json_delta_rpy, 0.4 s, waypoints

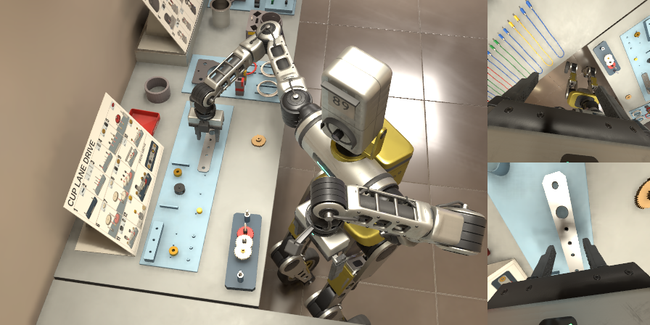R 232 -458 59, 0 0 -100, -76 65 0, 53. L 331 231 474, 0 0 -100, 0 -100 0, 110. Base. Camera 714 584 1482, -30 -50 -81, -85 52 -1

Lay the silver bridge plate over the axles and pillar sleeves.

{"right": {"position": {"x": -1.6, "y": -1.1, "z": -37.6}, "rotation": {"roll": 0.2, "pitch": -0.4, "yaw": 0.0}}, "left": {"position": {"x": 0.1, "y": 0.1, "z": -0.1}}, "base": {"forward": -0.1, "left": 0.0, "turn_left": 0.0}}
